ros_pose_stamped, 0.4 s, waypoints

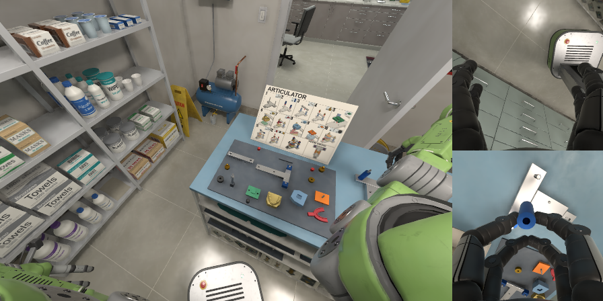R 350 -736 158, 0 0 -100, -100 10 0, 13, tips 19 -16 145, 18 14 145, -18 5 145, -18 -4 145. L 202 461 87, 0 0 -100, 0 -100 0, 126, tips 18 74 147, 18 -74 147, -18 -74 147, -18 74 147. Base. Head -10 50. Camera 108 -15 700, 63 -11 -77, -17 -98 0
right_pose: {position: {x: 0.3502, y: -0.7355, z: 0.1580}, orientation: {x: 0.671, y: -0.741, z: -0.002, w: 0.001}}
right_gripper: {position: 0.0133}
right_thumb: {thumb_x: 0.0189, thumb_y: -0.0156, thumb_z: 0.1454}
right_index: {index_x: 0.0184, index_y: 0.0137, index_z: 0.1455}
right_middle: {middle_x: -0.0184, middle_y: 0.0048, middle_z: 0.1453}
right_ring: {ring_x: -0.0184, ring_y: -0.0042, ring_z: 0.1453}
left_pose: {position: {x: 0.2021, y: 0.4610, z: 0.0872}, orientation: {x: 1.000, y: 0.000, z: -0.001, w: 0.001}}
left_gripper: {position: 0.1261}
left_thumb: {thumb_x: 0.0184, thumb_y: 0.0740, thumb_z: 0.1466}
left_index: {index_x: 0.0184, index_y: -0.0741, index_z: 0.1465}
left_middle: {middle_x: -0.0184, middle_y: -0.0741, middle_z: 0.1465}
left_ring: {ring_x: -0.0184, ring_y: 0.0741, ring_z: 0.1465}
base: {forward: 0.0000, left: 0.0000, turn_left: 0.000}
head: {pan: -0.174, tilt: 0.877}

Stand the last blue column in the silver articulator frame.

right_pose: {position: {x: 0.3260, y: -0.7786, z: 0.1425}, orientation: {x: 0.674, y: -0.739, z: 0.006, w: 0.004}}
right_gripper: {position: 0.0000}
right_thumb: {thumb_x: 0.0188, thumb_y: 0.0141, thumb_z: 0.1294}
right_index: {index_x: 0.0184, index_y: -0.0267, index_z: 0.1180}
right_middle: {middle_x: -0.0184, middle_y: -0.0336, middle_z: 0.1150}
right_ring: {ring_x: -0.0184, ring_y: 0.0341, ring_z: 0.1140}
left_pose: {position: {x: 0.2021, y: 0.4609, z: 0.0872}, orientation: {x: 1.000, y: 0.000, z: -0.001, w: 0.000}}
base: {forward: 0.0001, left: 0.0002, turn_left: 0.000}
